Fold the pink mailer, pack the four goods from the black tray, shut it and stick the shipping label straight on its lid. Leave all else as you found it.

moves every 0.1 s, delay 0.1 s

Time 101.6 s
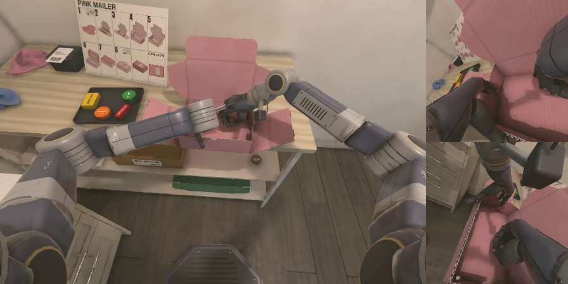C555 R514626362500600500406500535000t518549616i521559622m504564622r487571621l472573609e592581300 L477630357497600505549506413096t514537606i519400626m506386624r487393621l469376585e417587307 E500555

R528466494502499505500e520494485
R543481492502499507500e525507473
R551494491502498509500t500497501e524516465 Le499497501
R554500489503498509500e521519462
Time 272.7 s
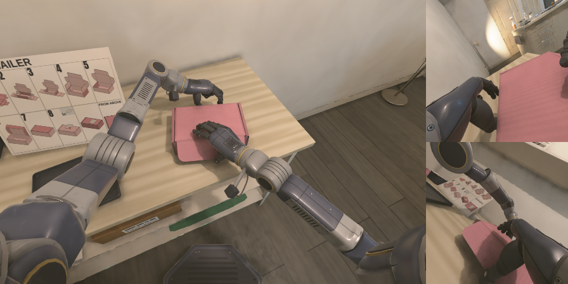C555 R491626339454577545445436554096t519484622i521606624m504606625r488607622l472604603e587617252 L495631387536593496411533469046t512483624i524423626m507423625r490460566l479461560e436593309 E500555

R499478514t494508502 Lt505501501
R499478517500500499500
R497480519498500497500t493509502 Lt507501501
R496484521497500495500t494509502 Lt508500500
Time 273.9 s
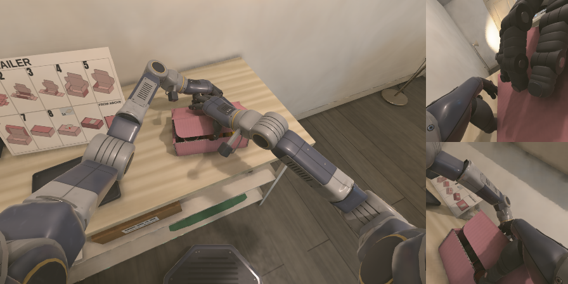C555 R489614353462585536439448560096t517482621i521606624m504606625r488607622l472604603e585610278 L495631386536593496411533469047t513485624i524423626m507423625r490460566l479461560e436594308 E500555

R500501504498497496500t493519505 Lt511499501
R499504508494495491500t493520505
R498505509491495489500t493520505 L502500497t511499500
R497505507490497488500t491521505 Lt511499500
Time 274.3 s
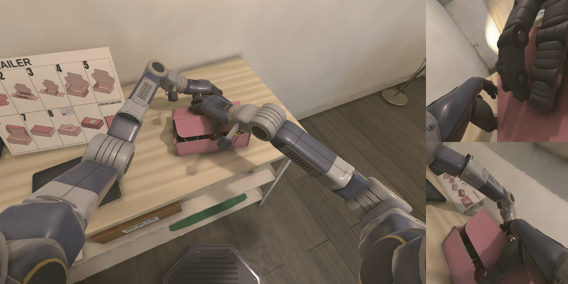C555 R489615354469591527433458561096t518483621i521606624m504606625r488607622l472604603e586605284 L495631386536593496411533469047t513484625i524422625m507423625r490460566l479461560e436594308 E500555

R496504502491498487500t490522505i500499500 Lt512499500
R497506497490499486500t490521504e491474529
R498508491489499486500t495510501i501494502e490475526
R499511488488499486500t498504500i502491504 Lt505498499
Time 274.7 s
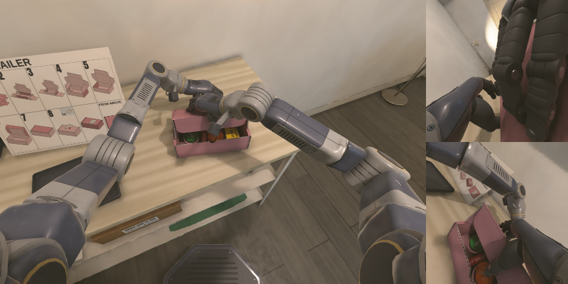C555 R488617354487598512427482566096t511501626i519614620m503610624r488607622l472604603e583591300 L495631386536593496411533469047t519485625i524422626m507423625r490460566l479461560e436594308 E500555

R498516491488499487500t499499499i503488505 Lt504498499
R498520494489498488500t499498499i503485506m502492502
R499518497t497499500i504483507m503490504 Lt504498500
R499516498t495502500i504482506m504488504 Lt504498500
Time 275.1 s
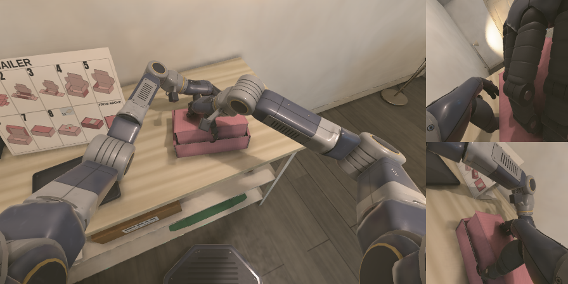C555 R488619352496600505426494567096t517491624i518613621m501613622r488607622l472604603e580588304 L495631386536593496411533469047t517484624i524422626m507423625r490460566l479461560e436594309 E500555

Ri504483506m504487504
Rt492508501i503487504m504488503 Lt503498500
Rt492510502m504489503
Rt491511502m504489503
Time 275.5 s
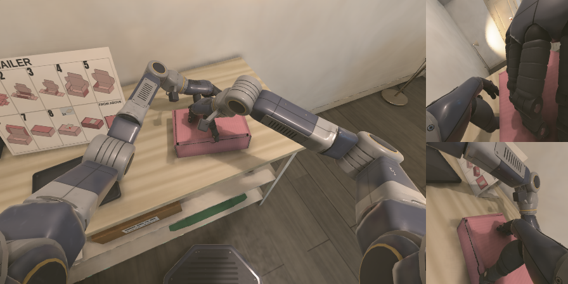C555 R488620352497600503426496567096t518486622i522603625m503609625r488607622l472604603e580588304 L495631386536593496411533469046t517484624i524422626m507423625r490460566l479461560e436594308 E500555

Rt490512503i501493502m504488503 Lt502499501
Rt490513502
Ri500494501 Lt501499501
Rt489513502i500495501m505487502 Lt501498500i500501500
R501503495494497494500t489512502i499496501m505486502 L499496503t499494499i500505500m499505500
R500497492492497492500t489510502i499498501m504486502 L498490510
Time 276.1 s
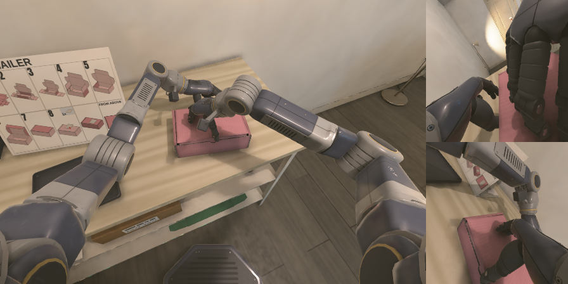C555 R488621351499600502426498567095t512492624i522599626m506604626r488607622l472604603e579588305 L495631386536593495411533469045t516483625i524423626m507423625r490460566l479461560e436594308 E500555

R499491499t502497500i499506499m501494501 L494478511i500505500m500505500
R499492510499498499500t507492499i499507498m499500500 L489465505t499497500i500502500m500501500
R500498513504499504500t508492498m497508498 L483458500501499500500t500490498i499505499m500504499r500500498l500500498
R500505508508500509500m497510498 L480457495501498500500t500498500i500502500m500502500r500500499l500500499
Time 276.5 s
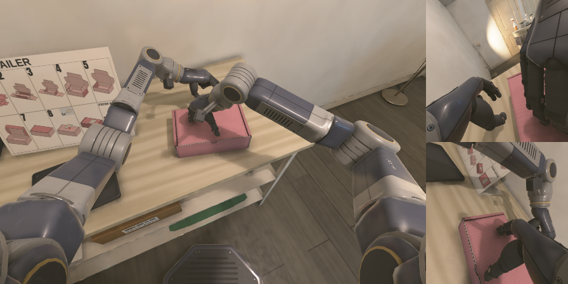C555 R488618353503600497424504565093t512492624i521603625m507596627r488607622l472604603e577584308 L492619390536593496411533469034t515477624i524428625m506428625r490460566l479461560e436589311 E500555

R501508503509500510500t502497499 L475467488502495501500t500493499i499505499m500505499r500500498l500500498
R501508500506500507500 L470480479503491501500t499505501i500498500m500499501r500500501l500500501
R500507499504500504500m499502500 L467488473504488500500
R500505499502500502500 L463489469505487499500e474532464
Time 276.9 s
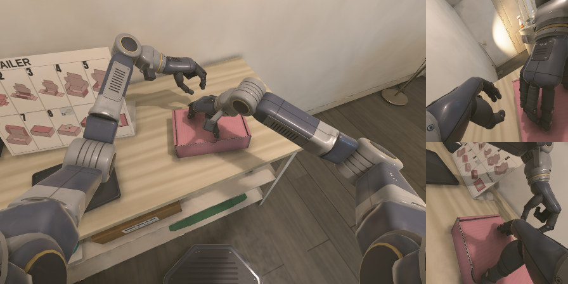C555 R488621355491599508425488565096t515487623i521605624m505605625r488607622l472604603e580591302 L479607384535593503414534461028t515473624i523431625m506431625r490460565l479461559e426594306 E500555

R501504498501500501500 L459489467505485500500
R501498498500500500500 L457489466505485500500
R503489499t502502501e502491505 L457488465505485500500
R513482503500498500500e509487504 L456488465505485500500
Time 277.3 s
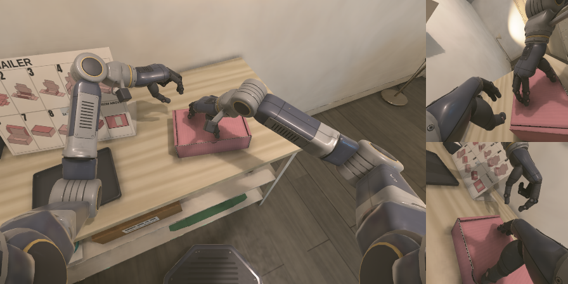C555 R488621355491599508425488565096t514488623i521605624m504606626r488607622l472604603e581592301 L461603370533592519426538445033t515477624i523429625m506429625r490460566l479461559e417608289 E500555

R525480505499495499500t501500500 L455488465504485500500
R537483508500493500500 L455492466504485500500
R544488510501491501500 L455497468504485500500
R547492510500490501500t499500500 L455500469503486499500
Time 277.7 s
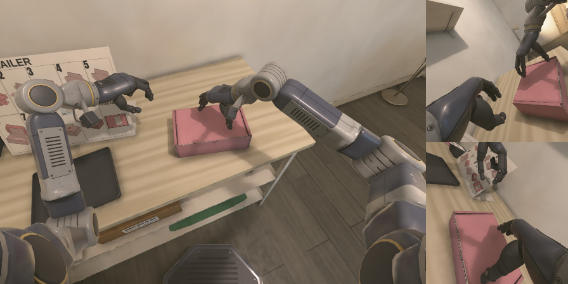C555 R501613358491599507420488558096t516488623i521605624m504606626r488607622l472604603e588587300 L441598356528590533441543432033t515477624i523429625m506429625r490460566l479461559e416617273 E500555

R548493509500490501500t499500500 L454502470502486499500
R547492509501491501500e516496487 L454503471503486499500
R543491509501491501500e513494491 L454502471503486499500
R527493506 L454502470503486499500
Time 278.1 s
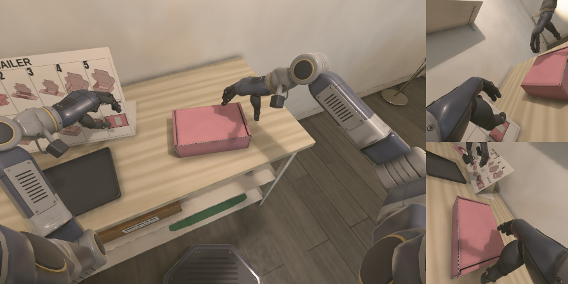C555 R521610363488599507412486546096t515488623i521605624m504606626r488607622l472604603e596587293 L421599344521588543458548423033t515477624i523429625m506429625r490460566l479461559e421623260 E500555

R509498502500498500500 L454502469503486499500
L453502469503486498500
L452503470503486498500
L453503470503486499500
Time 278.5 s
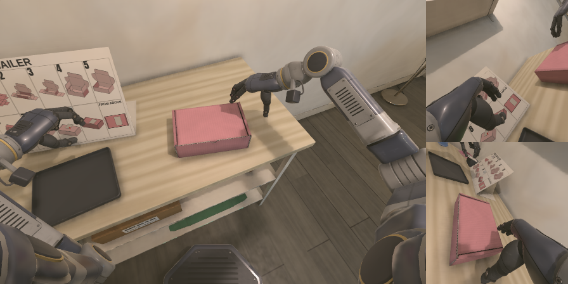C555 R525609364487599506411486543096t515488623i521605624m504606626r488607622l472604603e598586292 L400600331513585551476553419033t515477624i523429625m506429625r490460566l479461559e425626253 E500555

L454502471503486499500
L453502474504487499500
L451504478504488500500
R500499499 L450506482504489501500e489497496
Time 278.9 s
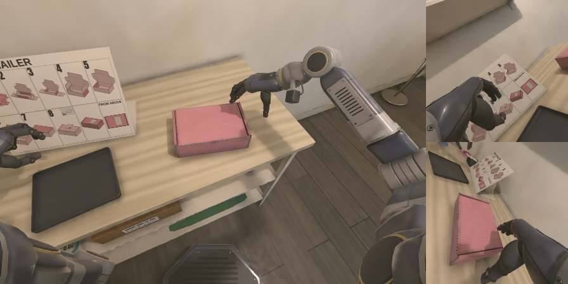C555 R525609364487599506411486543096t515488623i521605624m504606626r488607622l472604603e598585292 L379601320503581558494558419033t515477624i523429625m506429625r490460566l479461559e426626251 E500555

L449507484505490501500
L447508484505490501500
L447508483505490501500
L448508483505490501500
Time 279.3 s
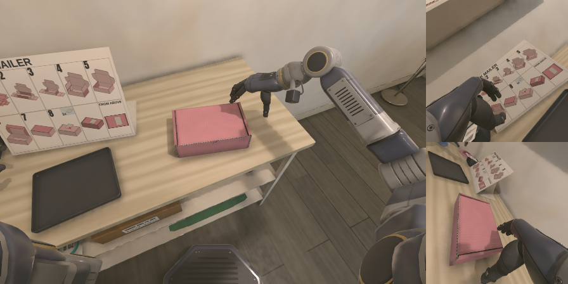C555 R525609364487599506411486543096t515488623i521605624m504606626r488607622l472604603e598585292 L353604312492576564507564424033t515477624i523429625m506429625r490460566l479461559e418624250 E500555

L448507484505490501500
L449507485505490502500
L450507484505490502500
L451508484505490501500
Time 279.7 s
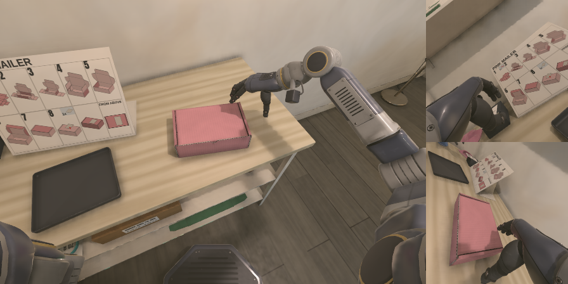C555 R525609364487599506411486543096t515488623i521605624m504606626r488607622l472604603e598585292 L332607306483572568515570430033t515477624i523429625m506429625r490460566l479461559e412621250 E500555

L452509486505490501500
L457517496506492502500
L464526507508494503500
R501500499 L475532518508496503500
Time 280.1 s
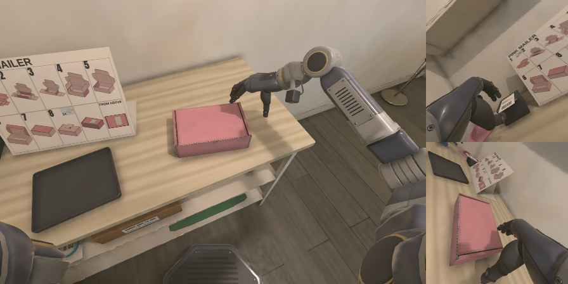C555 R525609364487599506411486543096t515488623i521605624m504606626r488607622l472604603e598585293 L312614303473565571522576439033t515477624i523429625m506429625r490460566l479461559e403616251 E500555

L486531523508498504500
L495519516
L500506505
L501499499
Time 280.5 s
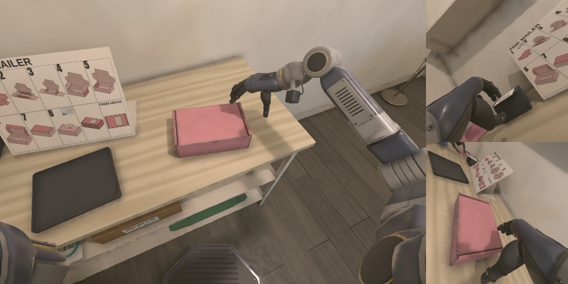C555 R525609364487599506411486543096t515488623i521605624m504606626r488607622l472604603e598586292 L306624310469557576521582447033t515477624i523429625m506429625r490460566l479461559e400613255 E500555

L501499499500500500500
hold
hold
hold
hold
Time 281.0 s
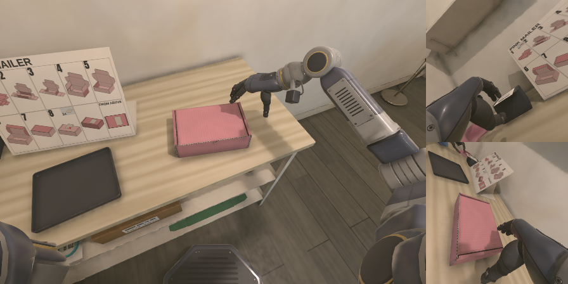C555 R525609364487599506411486543096t515488623i521605624m504606626r488607622l472604603e598586292 L306624310469557576521582447033t515477624i523429625m506429625r490460566l479461559e400613255 E500555

L502498499
R502499499 L503498499
hold
hold
hold
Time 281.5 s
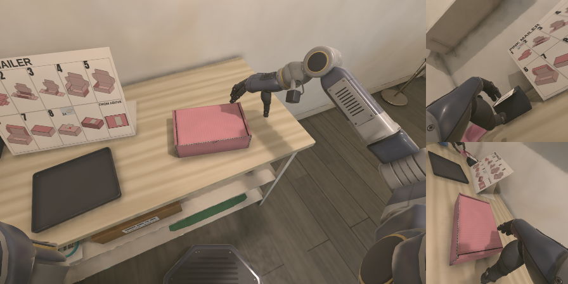C555 R526609364487599506411486543096t515488623i521605624m504606626r488607622l472604603e598585292 L306624311469557576521582446033t515477624i523429625m506429625r490460566l479461559e400614255 E500555

E508499
E532496
E564492
E590489
